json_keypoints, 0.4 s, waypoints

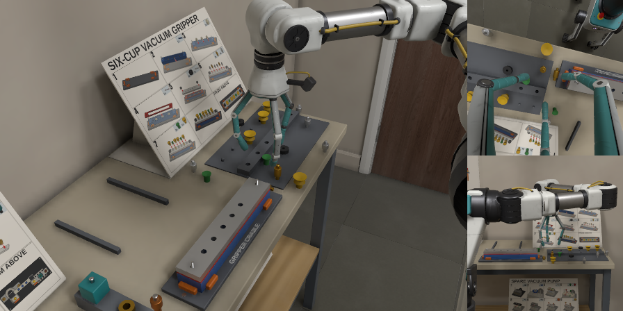R 481 -362 85, 0 0 -100, 30 95 1, 80, tips 0 -46 199, 40 24 200, -40 23 199. Base. Camera 149 383 659, 39 -71 -59, -88 -47 -2
{"arm": {"points": [480.4, -363.0, 204.8, 465.9, -410.2, 84.5, 496.0, -314.6, 85.1], "thumb": [0.0, -46.2, 199.5], "index": [40.4, 23.6, 200.0], "middle": [-40.4, 23.0, 199.5]}, "base": [0.0, 0.0, 0.000]}

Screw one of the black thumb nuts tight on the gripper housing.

{"arm": {"points": [482.9, -464.0, 186.9, 501.6, -510.8, 67.0, 465.0, -417.3, 66.8], "thumb": [0.0, -46.6, 199.4], "index": [41.1, 24.2, 200.3], "middle": [-40.6, 23.9, 200.0]}, "base": [0.0, 0.1, 0.000]}
